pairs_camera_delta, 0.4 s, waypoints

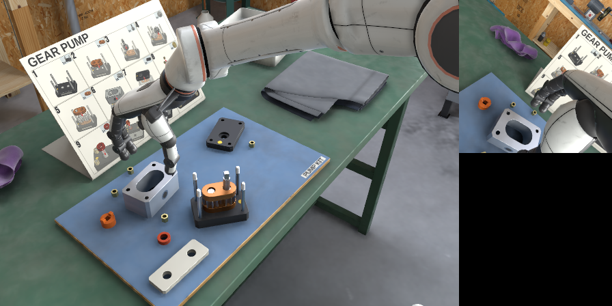R -165 9 895, 1 77 64, -86 -32 40, 86, tips 21 13 177, 34 120 178, 9 120 178, -14 57 94, -30 56 85. Base. Camera 708, 0 -77 -64

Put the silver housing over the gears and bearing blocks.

position x=-4 y=+49 z=+41 rotation rx=-0.1 ry=-1.5 rz=-0.2 thumb thumb_x=+0 thumb_y=+0 thumb_z=+0 index index_x=+0 index_y=+0 index_z=+0 middle middle_x=+0 middle_y=+0 middle_z=+0 ring ring_x=+0 ring_y=+0 ring_z=+0 little little_x=+0 little_y=+0 little_z=+0
